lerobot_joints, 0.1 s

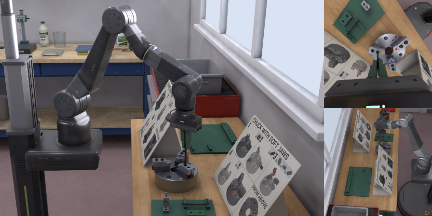R joints 29 41 76 6 63 -83, 516 -305 181, 6 7 -100, -78 63 -1, 5. Torso joints 525. Base. Camera 332 -1647 805, 6 94 -33, 100 -6 1
{"j1.pos": 29.1, "j2.pos": 40.7, "j3.pos": 75.6, "j4.pos": 5.8, "j5.pos": 62.6, "j6.pos": -82.7, "grip.pos": 5, "t1.pos": 524.8, "forward.pos": 0.0, "left.pos": 0.0, "turn_left.pos": 0.0}

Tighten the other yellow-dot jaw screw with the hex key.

{"j1.pos": 28.9, "j2.pos": 40.7, "j3.pos": 75.7, "j4.pos": 5.3, "j5.pos": 62.3, "j6.pos": -82.4, "grip.pos": 41, "t1.pos": 524.7, "forward.pos": 0.0, "left.pos": 0.1, "turn_left.pos": 0.0}
